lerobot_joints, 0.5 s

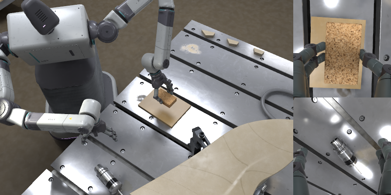R joints 102 -3 -76 72 -110 98 161, 578 153 213, 0 0 -100, 0 100 0, 126, tips 0 -75 146, 12 74 147, -12 74 147. L joints 66 129 -85 142 -135 37 -3, 323 506 123, 28 25 -93, 67 -74 1, 56, tips 0 38 145, 12 -35 147, -12 -35 146. Torso joints 30. Camera 1385 320 1540, -60 5 -80, 14 99 -5
{"right_j1.pos": 101.9, "right_j2.pos": -2.9, "right_j3.pos": -76.4, "right_j4.pos": 71.8, "right_j5.pos": -110.1, "right_j6.pos": 98.1, "right_j7.pos": 161.4, "right_grip.pos": 100, "right_thumb_x.pos": 0.0, "right_thumb_y.pos": -74.9, "right_thumb_z.pos": 145.6, "right_index_x.pos": 11.5, "right_index_y.pos": 73.6, "right_index_z.pos": 146.7, "right_middle_x.pos": -11.5, "right_middle_y.pos": 73.6, "right_middle_z.pos": 146.7, "left_j1.pos": 66.4, "left_j2.pos": 128.7, "left_j3.pos": -84.9, "left_j4.pos": 141.8, "left_j5.pos": -134.6, "left_j6.pos": 36.9, "left_j7.pos": -2.5, "left_grip.pos": 44, "left_thumb_x.pos": 0.0, "left_thumb_y.pos": 37.5, "left_thumb_z.pos": 145.2, "left_index_x.pos": 11.5, "left_index_y.pos": -35.4, "left_index_z.pos": 146.5, "left_middle_x.pos": -11.5, "left_middle_y.pos": -35.4, "left_middle_z.pos": 146.4, "t1.pos": 29.9}

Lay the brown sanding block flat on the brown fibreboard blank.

{"right_j1.pos": 101.8, "right_j2.pos": -2.9, "right_j3.pos": -76.4, "right_j4.pos": 71.8, "right_j5.pos": -110.1, "right_j6.pos": 98.1, "right_j7.pos": 161.3, "right_grip.pos": 100, "right_thumb_x.pos": 0.0, "right_thumb_y.pos": -74.9, "right_thumb_z.pos": 145.6, "right_index_x.pos": 11.5, "right_index_y.pos": 73.6, "right_index_z.pos": 146.8, "right_middle_x.pos": -11.5, "right_middle_y.pos": 73.6, "right_middle_z.pos": 146.8, "left_j1.pos": 69.8, "left_j2.pos": 119.2, "left_j3.pos": -96.5, "left_j4.pos": 139.4, "left_j5.pos": -151.8, "left_j6.pos": 40.4, "left_j7.pos": 9.5, "left_grip.pos": 32, "left_thumb_x.pos": 0.0, "left_thumb_y.pos": 10.8, "left_thumb_z.pos": 138.3, "left_index_x.pos": 11.5, "left_index_y.pos": -14.5, "left_index_z.pos": 141.6, "left_middle_x.pos": -11.5, "left_middle_y.pos": -14.6, "left_middle_z.pos": 141.5, "t1.pos": 30.1}
